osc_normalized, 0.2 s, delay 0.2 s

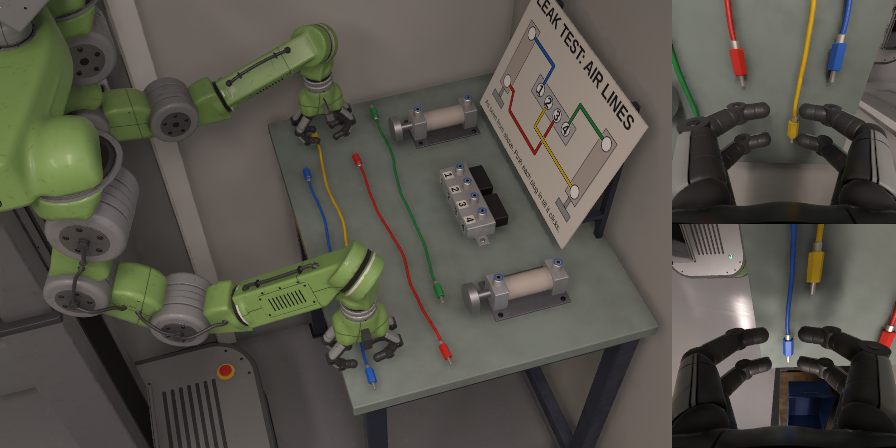R 430 -300 43, 1 0 -100, 100 0 1, 28, tips 18 -22 130, 18 22 131, -18 22 131, -18 -22 131. L 497 250 43, 1 0 -100, -100 0 -1, 27, tips 18 22 130, 18 -22 131, -18 -22 131, -18 22 131. Base. Camera 278 -1028 1316, 11 63 -77, 97 -25 -6

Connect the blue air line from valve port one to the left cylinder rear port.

[0.007, -0.002, -0.004, 0.001, 0.006, 0.000, 0.56, 0.000, 0.000, 0.000, 0.000, 0.000, 0.000, 0.000, 0.000, 0.000, 0.000, 0.000, 0.000, 0.007, -0.002, -0.003, 0.001, 0.006, 0.000, 0.57, 0.000, 0.000, 0.000, 0.000, 0.000, 0.000, 0.000, 0.000, 0.000, 0.000, 0.000, 0.000, 0.005, -0.001, 0.000]
